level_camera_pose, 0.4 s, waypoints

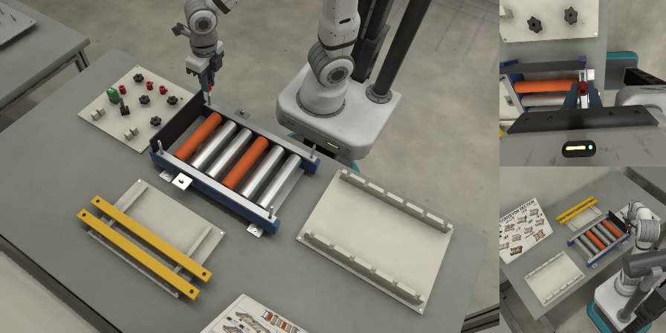R -103 751 767, 0 100 0, 52 0 86, 19. Base. Camera 1722, 2 84 55, 100 -2 0
R474688442500600500552500586019 B500500500

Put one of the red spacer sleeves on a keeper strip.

R474691442500600500552500586009
